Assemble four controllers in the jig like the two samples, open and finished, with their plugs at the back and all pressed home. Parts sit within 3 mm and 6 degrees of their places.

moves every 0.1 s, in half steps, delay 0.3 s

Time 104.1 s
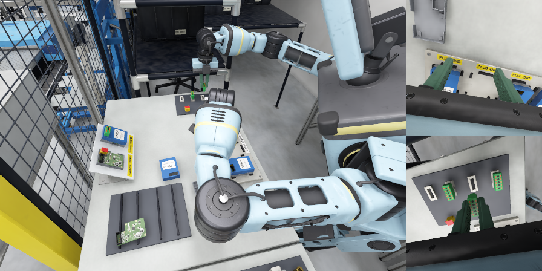C545 R502629465500600500599500517014e577584484 L510637365500600500474500597073e510589285

R522500396 L476546435
R521502394500498498500 L487540464
R521502394500496498500 L495528487
R521500394 L500514498
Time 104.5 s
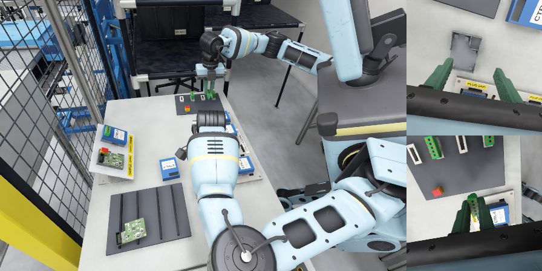C545 R508627443500600500598500519014e573584480 L503642345500600500473500596073e517592268

R521500394498498500500
R522504398500498500500e469494455
R520510409500498500500e471492454
R515522436e480508469
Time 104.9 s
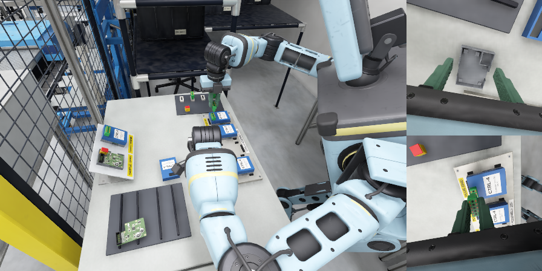C545 R513627420500600500598500521014e567584471 L502647342500600499473501596073e518594266

R508534466e489518484
R504534487 L500500500
R501522496
R500514500
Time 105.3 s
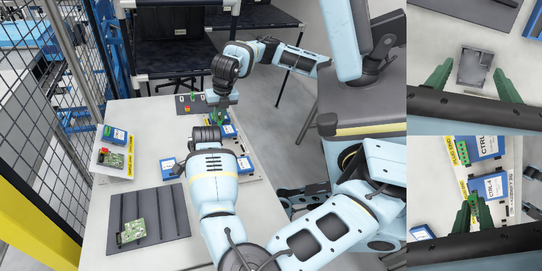C545 R517631403500600501598500522014e562585464 L502647342500600500473500596073e518594266

hold
hold
hold
R500504500500498498500
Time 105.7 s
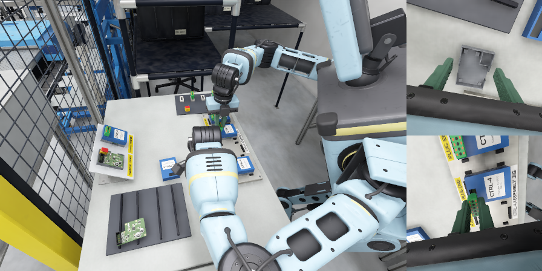C545 R517635402500600500598500522014e562586464 L502647342500600500473501596073e518594266

R500510502502498498500
R500514502
R500514500
R500514500
R500516500
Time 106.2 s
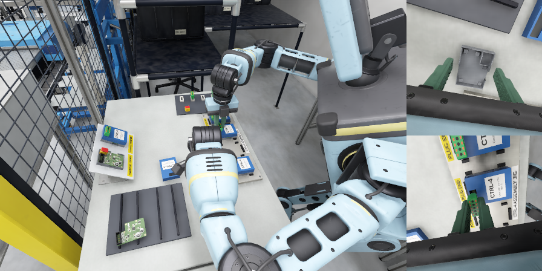C545 R517636402501600501597499523014e562587464 L502647342500600500473501596073e518594266

R500516500
R500518500
R500520500
R500524500
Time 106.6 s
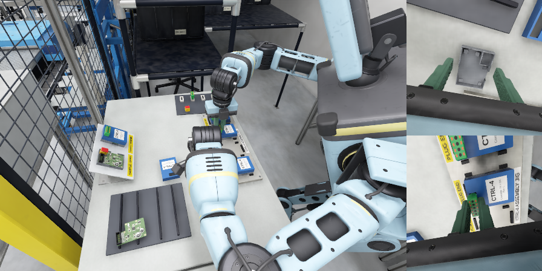C545 R517639402501600501597499523014e562589464 L502647342500600500473500596073e518594266

hold
R500516500
hold
hold
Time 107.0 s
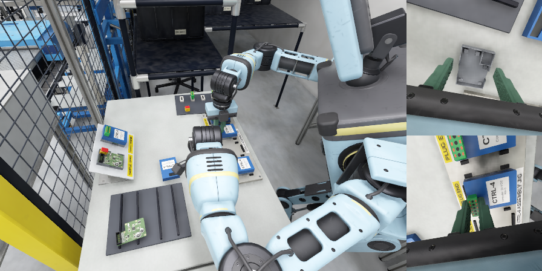C545 R517641402501600501597499523014e562590464 L502647342500600500473500596073e518594266

R500508500 L496508501502498500500
R498500500500500498515 L496516501
L496520501
R500498500 L500520500
L502516502
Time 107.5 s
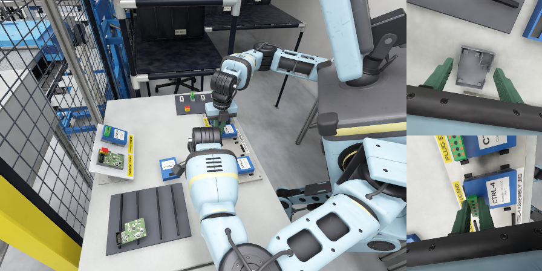C545 R517641402502600501597498523020e562590464 L502649342500600500472500596073e518595266

R500496500 L500510500500500500477
R500488500 L500506500
R498476502 L500502500
R495464515
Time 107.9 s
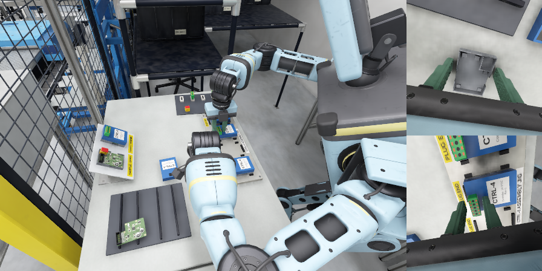C545 R517641402502600501597498523029e562590464 L502652342500600500472500596064e518596266

R487460531
R478474555500502500500
R469492575 L500500500
R464500590500502500500 L500490500
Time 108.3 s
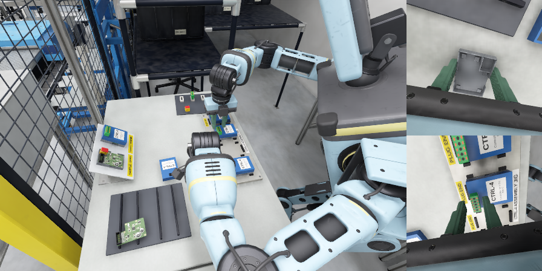C545 R516634405502600501597498523029e563586465 L502652342500600500472500596059e518596266

R461502597500502502500 L503474504
R459500599500504502500 L509444517e491472516
R457502599 L520420533e483460532
R458504601500502500500 L534428555500502500500
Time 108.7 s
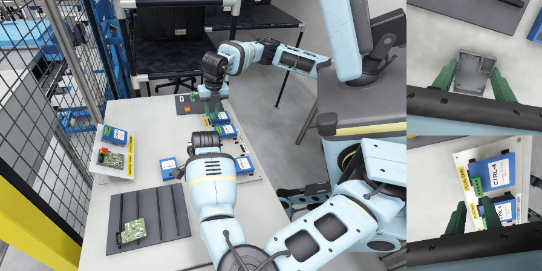C545 R508633424501600500598499521029e567586472 L502650342500600500472500596059e518595266

R460510601500502502500 L546454575500504500500
R460514601500504502500 L552480586
R459518599 L555498591500504500500
R462518592 L555512591e479498597
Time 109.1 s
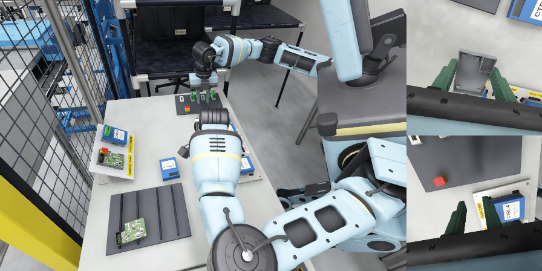C545 R498634445501600500598499519029e569586474 L509635353500600500474500596059e513589277

R467518583500502502500 L555520588500504500500e486502598
R475516562 L549528578e492510587
R483514540 L540538564e497518572
R489506518 L526536540502502500500
